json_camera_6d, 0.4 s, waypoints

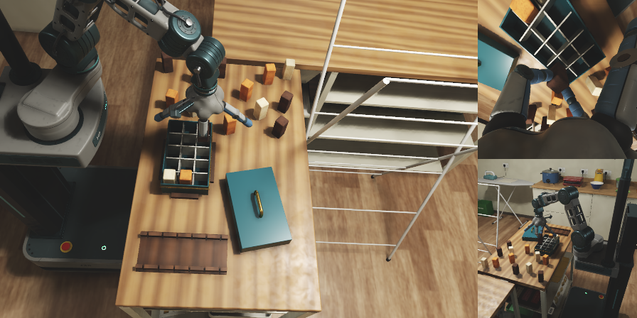R -100 -99 1042, -10 48 87, 0 -87 49, 29, tips 0 -24 157, 126 0 136, 0 25 157, -126 0 136. Base. Camera 1011, 10 -49 -87
{"arm": {"position": [-0.100, -0.099, 1.042], "rotation": [-0.995, -0.053, -0.085, 0.005, -0.873, 0.487], "gripper": 0.029, "thumb": [0.000, -0.024, 0.157], "index": [0.126, 0.000, 0.136], "middle": [0.000, 0.025, 0.157], "ring": [-0.126, 0.000, 0.136]}, "base": [0.000, 0.000, 0.000]}

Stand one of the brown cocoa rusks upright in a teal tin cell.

{"arm": {"position": [-0.102, -0.087, 1.064], "rotation": [-0.995, -0.052, -0.084, 0.004, -0.875, 0.485], "gripper": 0.015, "thumb": [0.000, -0.021, 0.156], "index": [0.127, 0.000, 0.136], "middle": [0.000, 0.021, 0.155], "ring": [-0.126, 0.000, 0.136]}, "base": [0.000, 0.000, 0.000]}
